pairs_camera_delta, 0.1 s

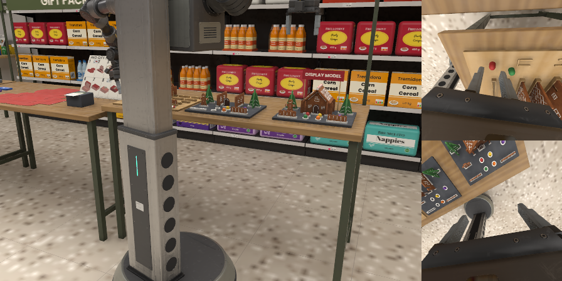R 366 -436 1478, 0 95 31, 76 20 -62, 110. L -493 -278 2086, 20 97 14, 65 -24 73, 34. Base. Camera 1285, 0 -95 -31

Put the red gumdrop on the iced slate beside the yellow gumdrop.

R: position x=+0 y=+0 z=+0 | L: position x=-1 y=+3 z=+1 rotation rx=+0.2 ry=-0.1 rz=+0.2 | base forward=+0 left=+0 turn_left=+0.0
